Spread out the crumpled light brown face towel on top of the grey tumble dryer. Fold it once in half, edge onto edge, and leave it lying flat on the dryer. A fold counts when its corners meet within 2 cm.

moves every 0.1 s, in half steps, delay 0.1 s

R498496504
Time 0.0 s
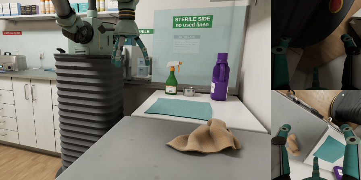C512 R493510426500600500531500595142t500418647i571541647m429541647e425434423 L458692611512599496421511560142t500582647i571459647m429459647e439565619

R499496502 L499498502
R496496498
R495494493499502497500 L499498502
R491492487
R488488479498504495500
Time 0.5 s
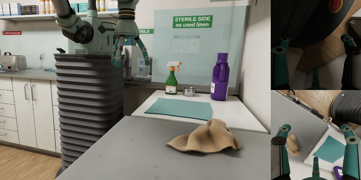C512 R493510426500600500532500595142t500418647i571541647m429541647e424434423 L458692611512599496421511560142t500582647i571459647m429459647e438565620

R484488470499504493500
R480486464498504490500
R477486460498504490500
R475488456498506490500
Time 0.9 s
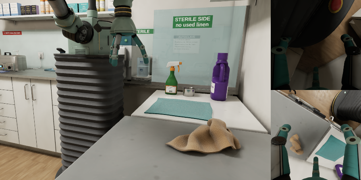C512 R491508421504600500534499594142t500418647i571541647m429541647e419436422 L458692611512599496421511560142t500582647i571459647m429459647e439565619

R472490453499506488500
R469492449500506487500
R469496449500504487500
R468502451500504487500
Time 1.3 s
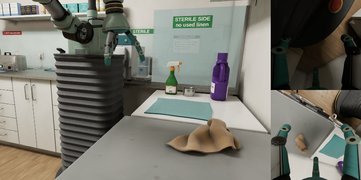C512 R486507412511599499537497593142t500418647i571541647m429541647e410441421 L458692611512599496421511560142t500582647i571459647m429459647e439565619

R472508453503502486500
R475514456503502486500
R481520462503500484500e463572489
R489526468503498484500e473584487
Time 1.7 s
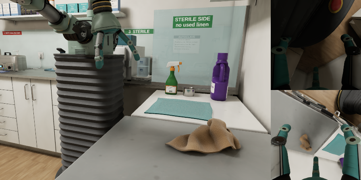C512 R482508404520598500538492592142t500418647i571541647m429541647e402450419 L458692611512599496421511560142t500582647i571459647m429459647e439565619

R500532473505494485500e485590486
R512536479505492485500e495590487
R524538487504488487500e511586487
R538538496503486486500
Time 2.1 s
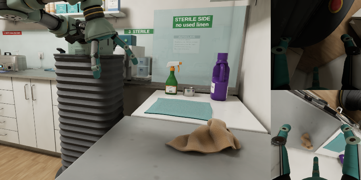C512 R481514398529596504534486593142t500418647i571541647m429541647e398464417 L458692611512599497421511560142t500582647i571459647m429459647e439565620

R549536504503482486500e537582489 Le500500500
R563530513501478485500e547578490
R577520520500476487500e563570490
R589512528497472488500e575558492
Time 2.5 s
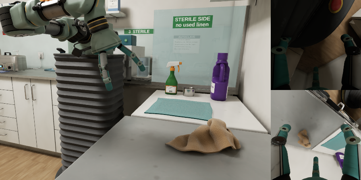C512 R489520398536593509524481595142t500418647i571541647m429541647e403478415 L458692611512599496421511560142t500582647i571459647m429459647e439565619

R597502534495470488500e585548495
R601492538490470488500e590536497
R599482539489470490500e591522500
R591478538487470494500e590508502
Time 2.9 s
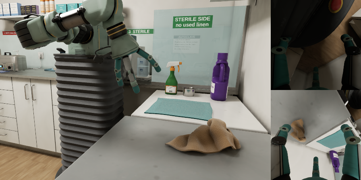C512 R506522403541590514506483598142t500418647i571541647m429541647e417487414 L458692611511599497421511560142t500582647i571459647m429459647e439565620

R570478530486472502500e586490502
R547482518485476513500e576480504
R522486506486480520500e563470504
R504486497488484525500e554462504
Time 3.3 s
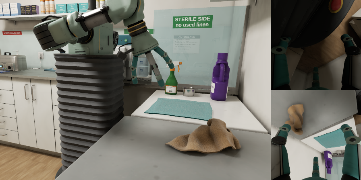C512 R519519407538591513489490599142t500418647i571541647m429541647e431487414 L458692611512599496421511560142t500582647i571459647m429459647e439565620

R493484492487488527500
R487480489489490528500
R484476488490492526500
R484472488490494524500
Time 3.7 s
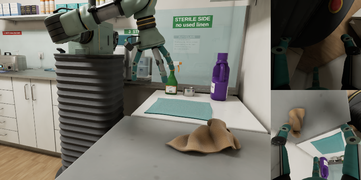C512 R519518406523597509482495598142t500418647i571541647m429541647e440481415 L458692611512599496421511560142t500582647i571459647m429459647e439565620

R484468488490496520500
R483468489491498518500
R485468490492500516500
R485470490493500514500
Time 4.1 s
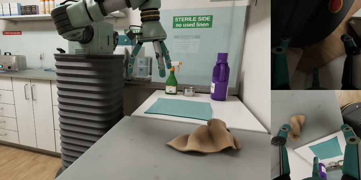C512 R516513403510599504479498598142t500418647i571541647m429541647e444474416 L458692611512599496421511560142t500582647i571459647m429459647e439565620

R488472492495500511500e515466505
R489476495496500509500
R490480497496500507500
R492486498
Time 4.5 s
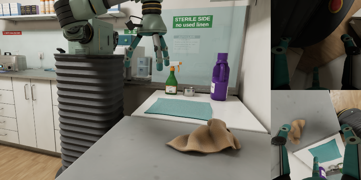C512 R514509401502600501479499598142t500418647i571541647m429541647e446469417 L458692611512599496421511560142t500582647i571459647m429459647e439565620

hold
hold
hold
R498496504
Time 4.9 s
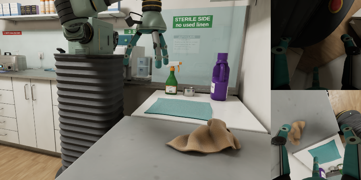C512 R513508401500600500479500598142t500418647i571541647m429541647e447467417 L458692611512599496421511560142t500582647i571459647m429459647e439565620

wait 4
R497494505
hold
hold
hold
R504502497t500505500i496498500m504498500 L514484503t500495500i496502500m504502500
R509508491t500512500i490494500m510494500 L533466505499498497500t500488500i490506500m510506500
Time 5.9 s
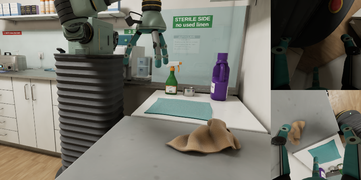C512 R513507401500600500479500598142t500418647i571541647m429541647e447467417 L458692611512599496421511560142t500582647i571459647m429459647e439565620

R514514485499502502500t500511500i490494500m510494500 L556440509497496496500t500489500i490506500m510506500
R515516483t500509499i491495499m509495499 L572422508497494496500t500491499i491505499m509505499
R515516483t500506500i491495500m509495500 L586408511497494496500t500494500i491505500m509505500
R493488514t500505500i490494500m510494500 L500500496498500499500t500495500i490506500m510506500
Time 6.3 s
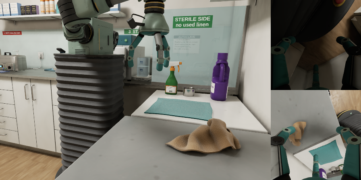C512 R515510398500600501480499598121t500431647i559534647m441534647e449468418 L464686611513599496420512559121t500569647i559466647m441466647e434562626

Rt500506500i490494500m510494500 Lt500494500i490506500m510506500
Rt500507500i490494500m510494500 Lt500493500i490506500m510506500
Rt500508500i490494500m510494500 L504496495t500492500i490506500m510506500
Rt500508500i490494500m510494500 Lt500492500i490506500m510506500
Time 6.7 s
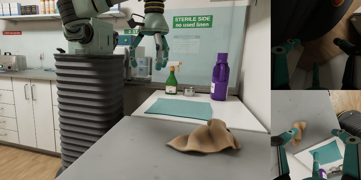C512 R514509399500600500480500598097t500439647i547527647m453527647e448467418 L464686611513599496420513559097t500561647i547473647m453473647e434563626

Rt500508500i490494500m510494500 Lt500492500i490506500m510506500
Rt500508500i489494500m510494500 L501500503t500492500i496502500m504502500
R497494505t500508500i495497500m505497500 L500500504500500500500t500492500i495503500m505503500
Rt500511500i495497500m505497500 Lt500489500
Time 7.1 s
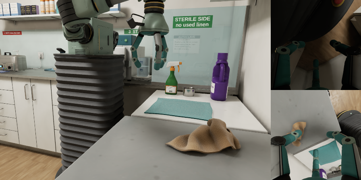C512 R514509399499600500480500598072t500449647i535520647m465520647e449467418 L464686611513599496420513559074t500551647i536479647m464479647e434563626

Rt500512500m504498500 Lt500499499i497502499m503502499
Rt500505500m502499500 Lt500497500i494504499m506504499
Rt500503499i494497498m506497498 L501500503t500498500
Rt500502499 L503500499e495502488
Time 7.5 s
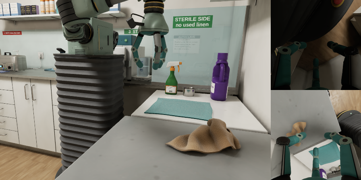C512 R514509399500600500480500598056t500462647i530517647m470517647e449467418 L463686611513599496420512559063t500544646i532482646m468482646e434562626

Lt500497500e490500484
Ri498499500m502499500 Lt500497500
Rt500501500 L499500502t500497500i499500500
L498500504500500500500t500497500
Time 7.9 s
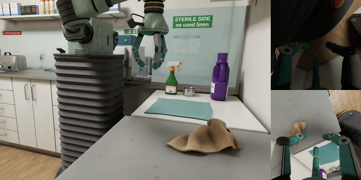C512 R514509399500600500480500598048t500463646i525515645m475515645e449467418 L463686611513599496420513558054t500540647i529484646m471484646e434563626

Rt500501500
Rt500501500
Lt500498500
Rt500501500
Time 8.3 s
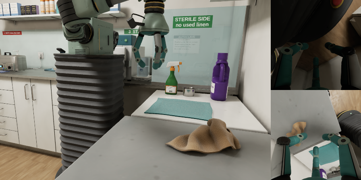C512 R514509399499600500480500598046t500464646i525515645m475515645e449467418 L463687611513599496420512558052t500537647i528484646m471484646e434563626

Rt500501501i505502501m496502501 Lt500501500i505497501m496497501 E501500
L499500502t500502500 E486499
Ri504502501m496502501
hold
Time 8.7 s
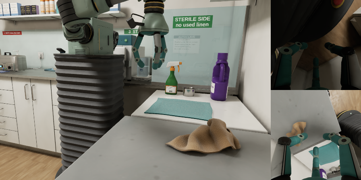C512 R514509399499600500480500598050t500465647i528516646m473516646e449467418 L463687611513599496420513558057t500537647i531482647m469482647e434563626

hold
hold
L499500502
L501508494
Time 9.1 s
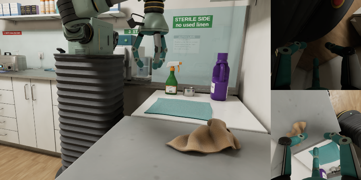C512 R514509399499600500480500598052t500466647i529517647m471517647e449467418 L463687611513599496420513558059t500538647i533481647m468481647e434563626

L502518481
R498496504 L502524470
L501524472
L500516480
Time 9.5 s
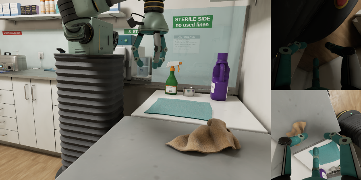C512 R514509400500600500480500598052t500466647i529517647m471517647e449467418 L463690608513599496420513558059t500538647i533481647m468481647e437564622

hold
hold
hold
hold
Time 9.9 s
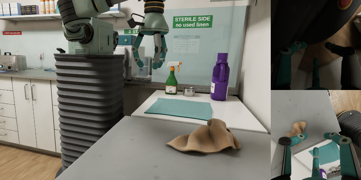C512 R514509399499600500480500598052t500466647i529517647m471517647e449467418 L463691606513599496420513558059t500538647i533481647m468481647e440565617

hold
hold
hold
L499498502
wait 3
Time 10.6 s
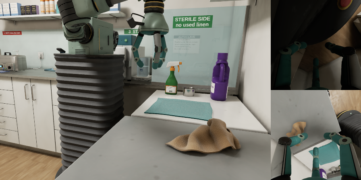C512 R514509399499600500480500598052t500466647i529517647m471517647e449467418 L463691606513599496420513558059t500538647i533481647m468481647e440565618

E501500
E512501
E534502
E564503
E594504
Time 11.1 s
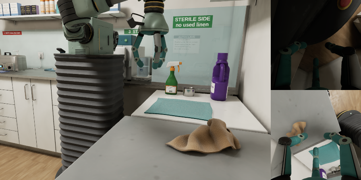C512 R514509399499600500480500598052t500466647i529517647m471517647e449467418 L463691606513599496420513558059t500538647i533481647m468481647e440565618

E622506
E645507
E662507
E672508
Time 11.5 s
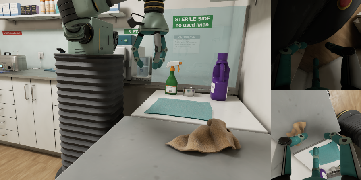C512 R514509399499600500480500598052t500466647i529517647m471517647e449467418 L463691606513599496420513558059t500538647i533481647m468481647e440565618

E674508
E669508
E656507
E636506
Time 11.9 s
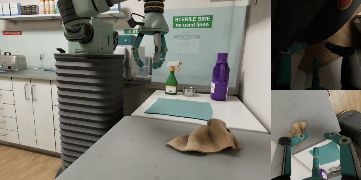C512 R514509399499600500480500598052t500466647i529517647m471517647e449467418 L463691606513599496420513558059t500538647i533481647m468481647e440565618

E611505
E581504
E548502
hold
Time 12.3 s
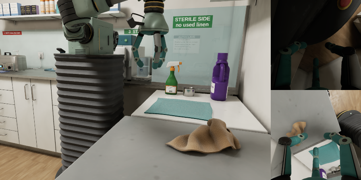C512 R514509399499600500480500598052t500466647i529517647m471517647e449467418 L463691606513599496420513558059t500538647i533481647m468481647e440565618

hold
hold
hold
hold
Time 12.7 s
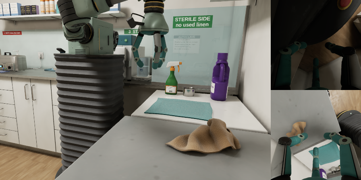C512 R514509399499600500480500598052t500466647i529517647m471517647e449467418 L463691606513599496420513558059t500538647i533481647m468481647e440565618

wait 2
L499498502500504500500
L498498503503510500500
L495498506503520500500
L494498508504532498500e494498498
L493498510507544498500e492498497
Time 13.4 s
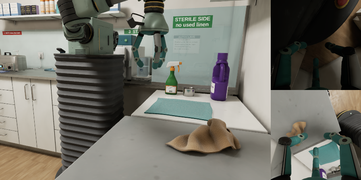C512 R514509399499600500480500598052t500466647i529517647m471517647e449467418 L463691607512599496424512564059t500538647i533481647m468481647e439565618

L491498508507552498500e489498494
L490498510510558497500e490498497
L491496513510560497500e488498499
L489496514510560497500e486498499
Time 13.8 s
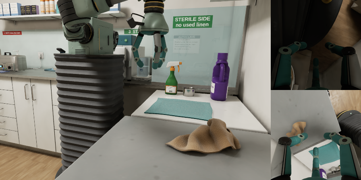C512 R514509399499600500480500598052t500466647i529517647m471517647e449467418 L461691608513599497448510585059t500538647i533481647m468481647e438565618

L489496514510558497500e488498499
L491498513508550499500e490498500
L493498510507542498500e493498500
L497498508504530498500e494500498
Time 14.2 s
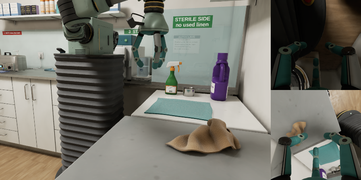C512 R514509399499600500480500598052t500466647i529517647m471517647e449467418 L460691610513599498478505597059t500538647i533481647m468481647e436564618

L496498505503518500500
hold
hold
hold
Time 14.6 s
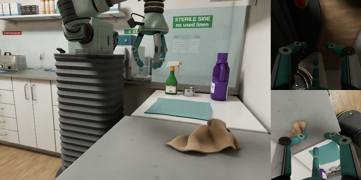C512 R514509399499600500480500598052t500466647i529517647m471517647e449467418 L459690611513599498489503599059t500538647i533481647m468481647e435564618

hold
L502498501498500499500
L510494497498500496500
L522490494497500490500
L535484489493500485500
L549476484491500478500
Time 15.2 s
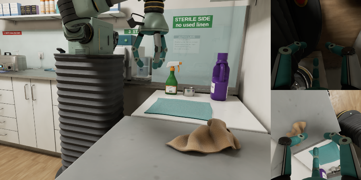C512 R514509399499600500480500598052t500466647i529517647m471517647e449467418 L461690611515599498489504599059t500538647i533481647m468481647e434564618

L563466479489500475500
L575454476487500468500
L585440473484500464500
L594424470484500458500
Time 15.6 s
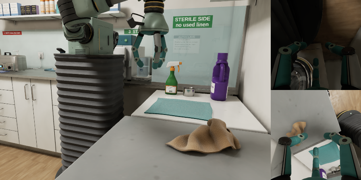C512 R514509399499600500480500598052t500466647i529517647m471517647e449467418 L471685607528596492490512599059t500538647i533481647m468481647e431563620

L599406466482500454500
L603388464481500449500
L603368461479502445500
L601346460478504439500
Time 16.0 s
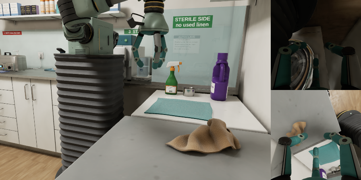C512 R514509399499600500480500598052t500466647i529517647m471517647e449467418 L488670601552584483494524597059t500538647i533481647m468481647e424560623

L597324460477504436500
L589306464477504433500
L578290468478504432500
L563280475479504430500
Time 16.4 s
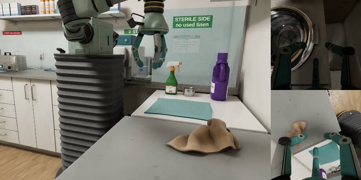C512 R514509399499600500480500598052t500466647i529517647m471517647e449467418 L506641593577558472507536593059t500538647i533481647m467481647e415556626

L547272480481504431500
L531270485483504433500e455468514
L516272492484504434500
L503282500485502437500
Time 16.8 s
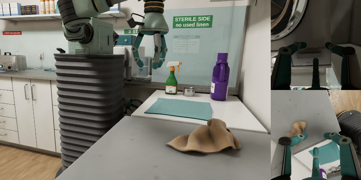C512 R514509399499600500480500598052t500466647i529517647m471517647e449467418 L516602589591521465524540588059t500538647i533481647m467481647e407550628

L490294503485502442500
L482310504488500446500
L476328505488500452500
L474352508491500458500
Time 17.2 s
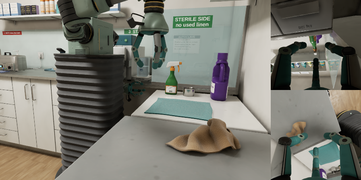C512 R514509399499600500480500598052t500466647i529517647m471517647e449467418 L515565589592486464539536585059t500538647i533481647m467481647e400545630

L474378508492500464500e484482508
L477404508493500472500e488486509
L482430507495500479500e492492507
L488458506497500488500
